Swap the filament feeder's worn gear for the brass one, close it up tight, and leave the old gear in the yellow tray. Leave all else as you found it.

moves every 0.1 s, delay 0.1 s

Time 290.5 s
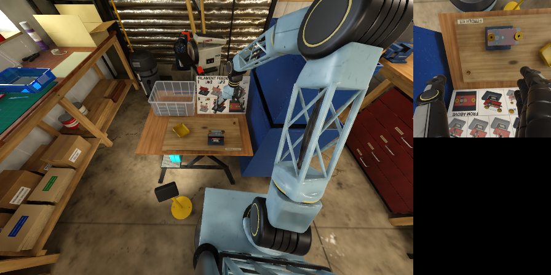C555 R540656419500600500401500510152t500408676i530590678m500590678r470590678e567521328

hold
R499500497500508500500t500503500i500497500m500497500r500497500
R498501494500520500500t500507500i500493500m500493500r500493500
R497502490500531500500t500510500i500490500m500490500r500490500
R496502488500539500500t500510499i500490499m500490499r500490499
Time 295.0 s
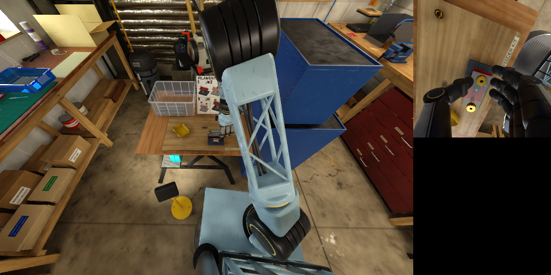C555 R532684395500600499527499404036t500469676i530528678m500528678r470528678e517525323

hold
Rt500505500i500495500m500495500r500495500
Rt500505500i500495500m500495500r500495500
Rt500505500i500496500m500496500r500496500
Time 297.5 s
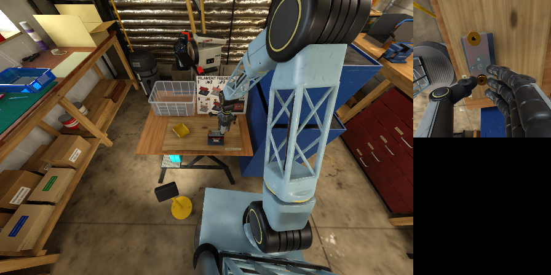C555 R532683395500600500513500599018t500479675i530518678m500520678r470518678e550521329

R501502500500448500500
R501502500499448500500
R501502500499447500500
R501502500500447500500
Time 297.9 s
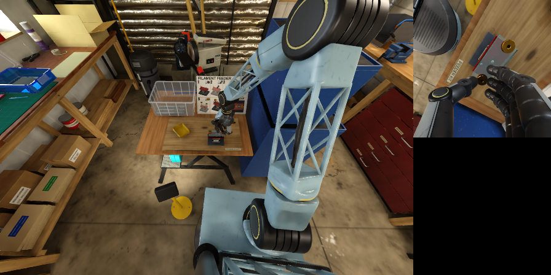C555 R532683395500600500440500580019t500479675i530518678m500520678r470518678e560522331

R501502500500448501500
R501502500500448500500
R501502500500447500500
R501502499499447500500i500499500
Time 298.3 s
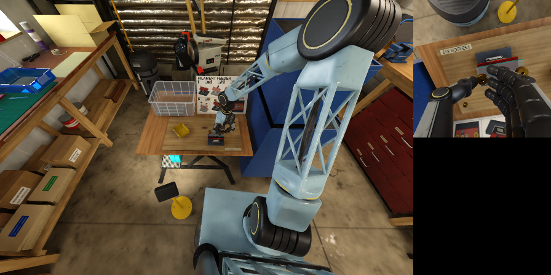C555 R532683395500600500401500515019t500479675i530518678m500521678r470518678e570524333

R501501499499448500500t500503499m500493498r500499499
R501501499500449500500t500504499i500498499r500498499
R500501499500449500500t500504499m500492497
R501501499500449500500t500505499m500492497e530514506
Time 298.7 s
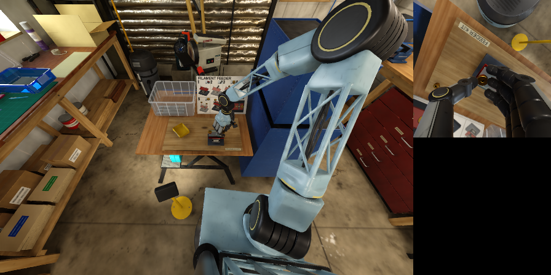C555 R532684395500600500418500443019t500479675i530516677m500521678r470516677e581528336

R501501499500450500500t500506499i500499500r500498500
R501501499500451500500t500507498m500491497
R501501500499451500500t500506498i500499500
R501502500499456500500t500505498m500493498
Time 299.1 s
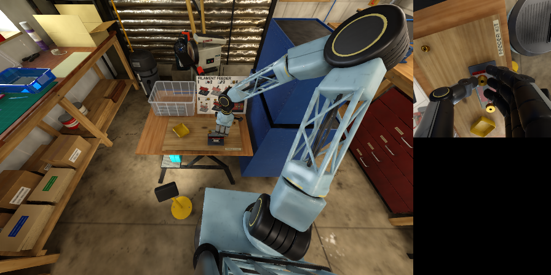C555 R532683395500600500478500402018t500480675i530515677m500521678r470515677e592534338

R501502500500474501500t500504499r500501500
R500501499500491500500t500503499i500501500m500494498
Rt500502500m500494499
Rm500493498
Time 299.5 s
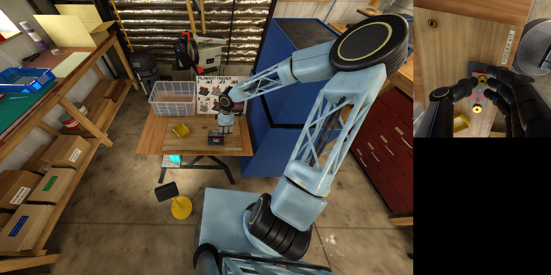C555 R531683395500600500510500401018t500479675i530515677m500521678r470515677e599538340

Rt500502500m500495499
R501502500t500501500m500499500
Rt500500499m500501500
R501501500r500501500
Rt500499500i500501500m500501500r500502500
Rt500499500i500502500
Rt500496500i500504500m500503499r500504500
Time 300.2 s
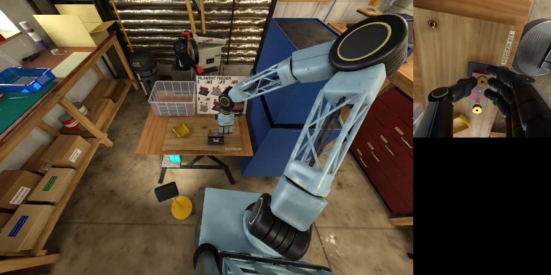C555 R532684395500600500510500400022t500478675i530516677m500523678r470516677e599538340

Rt500491500i500509500m500507499r500509500
Rt500491500i500510501m500506500r500510501
Rt500495500m500503500
Ri500504501r500504501
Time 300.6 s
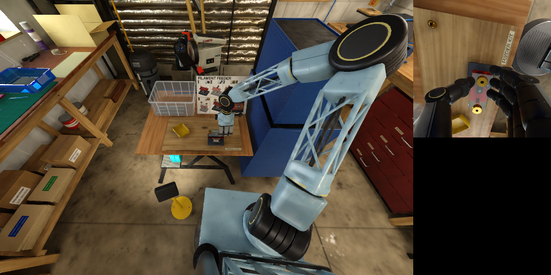C555 R532684395500600500510500400031t500472675i530522677m500527678r470522677e599538340

hold
Ri500501500
R500498500i500501500r500501500
R500497499500504500500
R500497499500521500500
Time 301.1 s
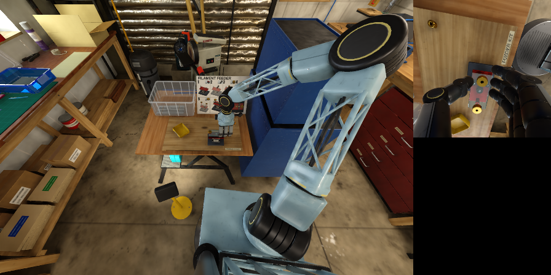C555 R532683395500600500510500400036t500469675i530528678m500528678r470528678e599538339

R500499500500538500500
R500500500500547500500
R500500500500549500500
R500499499500549500500
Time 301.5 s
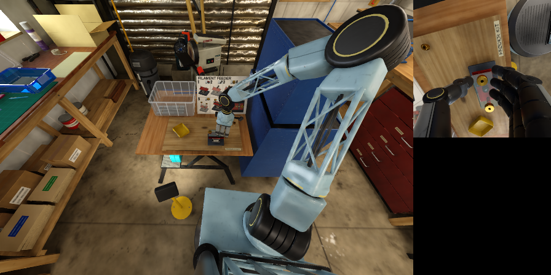C555 R532683395500600500463500407036t500469675i530528678m500528678r470528678e592533337

R500499500500549500500e477488494
R500499500500550500500
R500500500500550500500
R499500500500550499500
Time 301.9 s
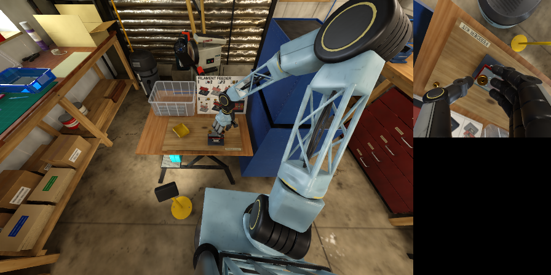C555 R532683395499600500410499457036t500469675i530528678m500528678r470528678e581528335

R499500500500550499500
R500499500500551500500
R501499499500552500500
R501500500500552500500
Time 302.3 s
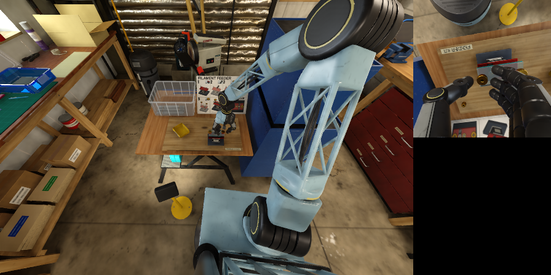C555 R532683395500600500405500531036t500469675i530528678m500528678r470528678e570524332

R500500500500551500500
R500500500500551500500
R500500500500552500500e480497496
R500500500500552500500
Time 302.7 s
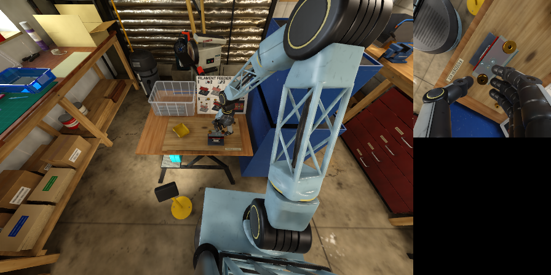C555 R532683395500600500454500589036t500469675i530528678m500528678r470528678e559522330

R500500500500552499500
R500499500500551499500
R499499500500551500500
R500500500500552500500
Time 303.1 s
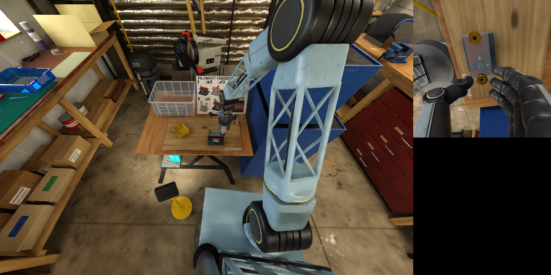C555 R532683395500600500521500598036t500469675i530528678m500528678r470528678e550521328

R500500500500552500500
R500500500500551500500
R500500500500551499500
R500501500500552499500
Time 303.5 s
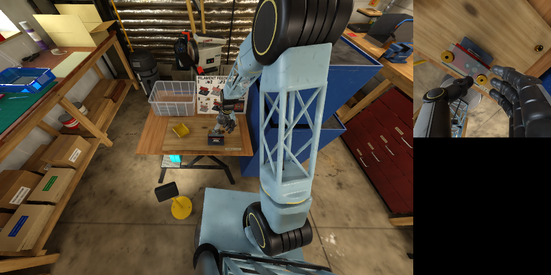C555 R532683395499600500588501547036t500469675i530528678m500528678r470528678e541521327

R499502500500552500500
R500502499500551500500
R500502499500551499500t500499500e479504498
R499501500500538499500t500503500i500497500m500497500r500497500
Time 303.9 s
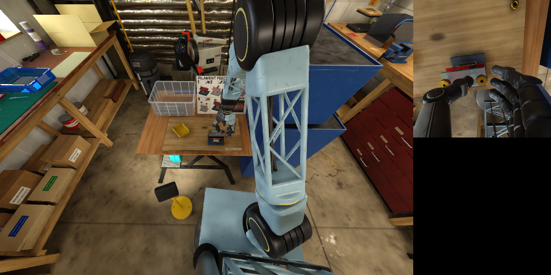C555 R532683395499600500598501480036t500469675i530528678m500528678r470528678e531522325

R501501500500518500500t500506500i500495500m500496500r500495500
R501500500t500509500m500496500
Rt500504500i500495500m500496500r500495500
Rt500504500i500495500m500496500r500495500
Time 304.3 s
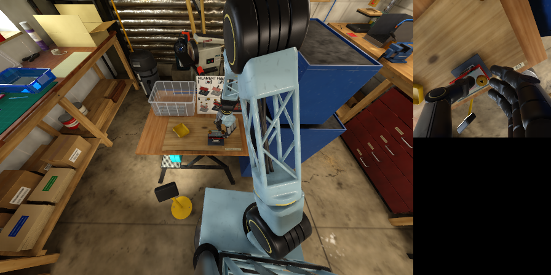C555 R531684395500600500580500440028t500474675i530524678m500525678r470525678e527523325

Rt500503500m500496500
Rt500501500i500501500m500501500r500501500
Rt500504498i500499499m500499499r500499499
Rt500509497i500496499m500496499r500496499
Rt500511496i500495498m500494498r500495498
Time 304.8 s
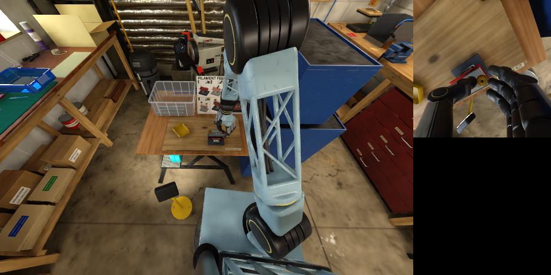C555 R531684395500600500580500440021t500477675i530520677m500522677r470520677e527523325

R501500500500486500500
R501500500500465500500t500510497i500497499m500493498r500497499
R501501499500452500500t500509497
R501501499500448500500
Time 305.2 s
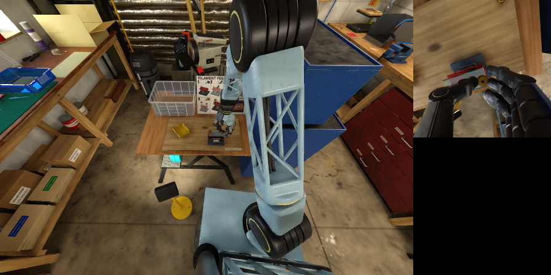C555 R531684395500600500595500469018t500480674i530516676m500522677r470516676e530522325

R502501499500447500500i500499500r500499500
R502501499500447500500
R502501500500447500500
R502501500500447500500
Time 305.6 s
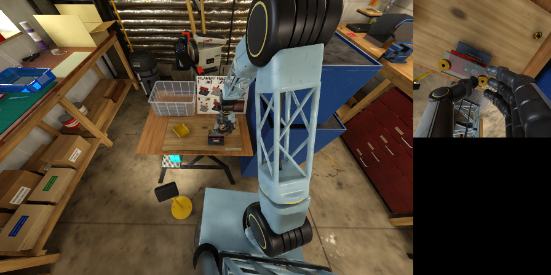C555 R531684395500600500589500545018t500480674i530514676m500522677r470515676e539521327

R502501500500447500500m500492498
R502501500500447500500
R502501501500448501500r500499500
R502501501499448501500i500499500
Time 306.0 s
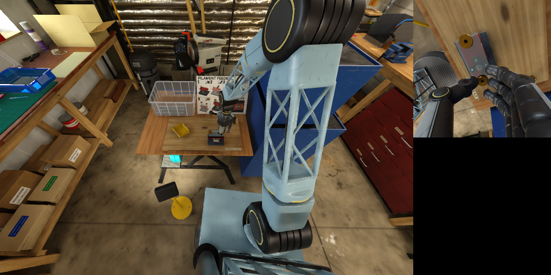C555 R531684395500600500532500595018t500480674i530514676m500522678r470514676e548521329

R502501501500447500500
R501501501500447500500
R501501501500447500500
R501501502500447500500
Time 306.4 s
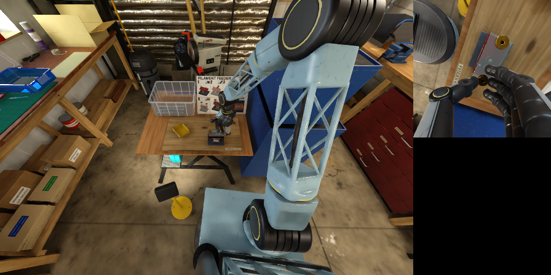C555 R532684395500600500456500590018t500481674i530513676m500522678r470514676e558522331

R500501501500447501500t500508498e528507506
R500501501500447501500t500507498
R500501501500447500500
R499501501500447500500t500506498i500501501r500501501
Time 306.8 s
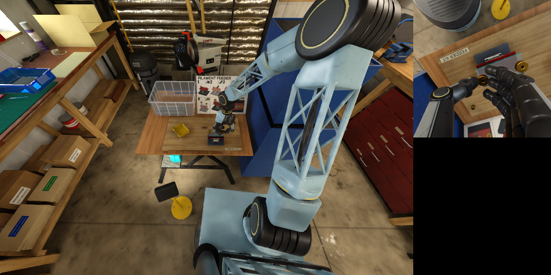C555 R532683395500600500406500533018t500481674i530513676m500522678r470514676e568524333

R499502500500448501500
R500502500500449501500t500505499m500492498
R499502500500450500500t500504499i500501500m500494498r500501500e528512507
R500502500500450500500t500503499
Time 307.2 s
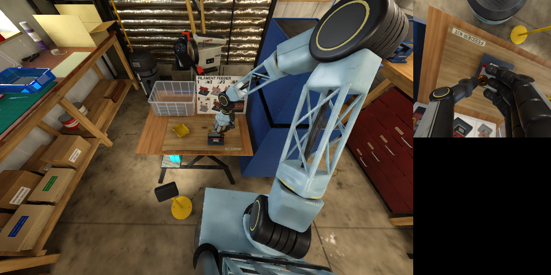C555 R532683395500600500406500467018t500481675i530514677m500522678r470515677e579527335

R500502499500449500500i500502501m500495499r500501501
R500502499500449500500t500502500m500494499r500501501
R500502499500450500500t500503499m500493498
R500502500499451500500
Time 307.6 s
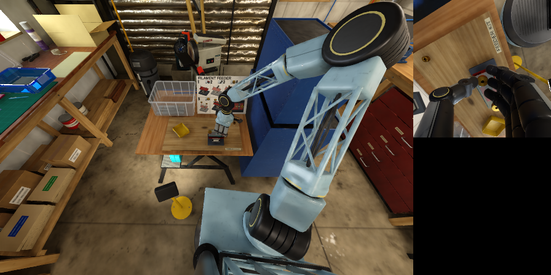C555 R532683395500600500461500408019t500480675i530516677m500522678r470516677e590533337

R500502500499456500500m500495499
R501502499500474501500t500503500r500501500
R501502499500491501500
hold
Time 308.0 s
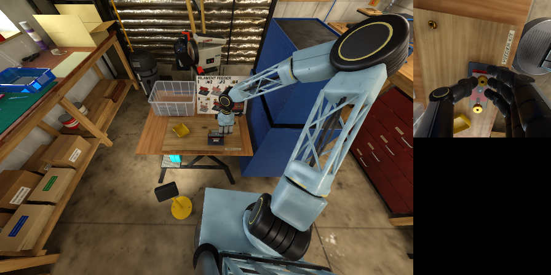C555 R532683395500600500510500400019t500479675i530516678m500521678r470516678e599538339

Rt500503499
Rt500502499m500497499
Rt500501500m500499500
R500501499t500499500m500501500
R500501499i500501500r500501500
Rt500499500i500502500m500501500r500502500
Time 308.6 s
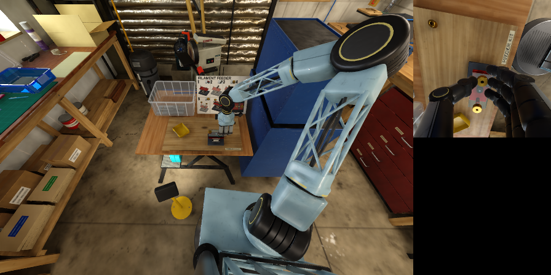C555 R532683395500600500510500401021t500478676i530516678m500522678r470517678e599538339

Rt500499500i500502500m500501500r500502500
Rt500497500i500504500m500504500r500504500
Rt500492500i500509500m500507500r500508500
Rt500491500i500509501r500509501
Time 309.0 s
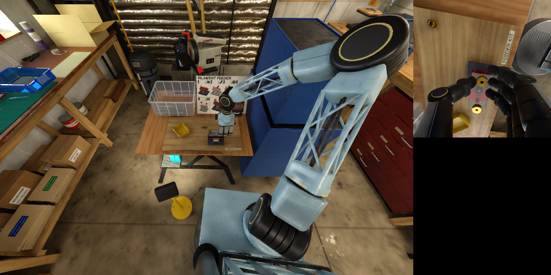C555 R532683395500600500510500401026t500475676i530520678m500525678r470520678e599538339

Rt500495500m500503500
Ri500504500
Rm500499500
hold
R500498500
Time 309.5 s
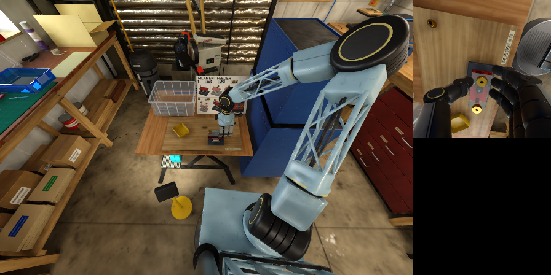C555 R532684395500600500510500401037t500469676i530528678m500529678r470528678e599538339

R499497500500504500500
R500498500500521500500
R500500500500539499500e482488496
R500499500500547499500
